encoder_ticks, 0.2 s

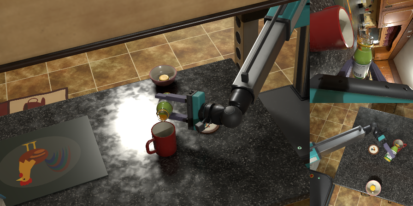R joints 44 81 323 -84 -88 -156, 468 -773 105, -68 -73 -11, -26 11 96, 55. Torso joints 652. Camera 1823 -1026 1283, -75 13 -65, 26 96 -11
2548,2973,323,1090,1044,273,55,652

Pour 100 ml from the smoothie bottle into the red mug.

2548,2973,323,1087,1041,258,50,652
